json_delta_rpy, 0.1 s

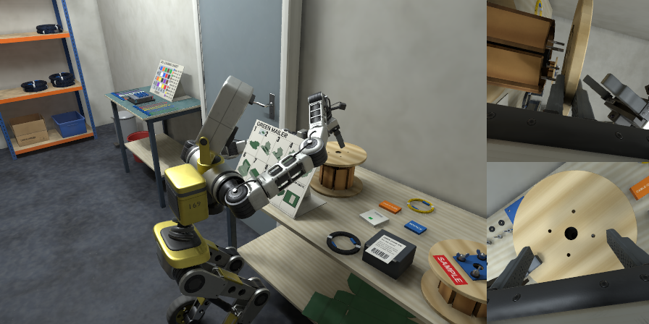R 592 -64 1024, 46 -9 -88, -19 -98 0, 108. L 590 15 956, 27 -96 0, 0 0 100, 12. Base. Camera -393 -1071 1620, 42 79 -46, 88 -48 -2

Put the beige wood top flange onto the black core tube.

{"left": {"position": {"x": 0.5, "y": -0.8, "z": 0.3}, "grip": 0.05}}
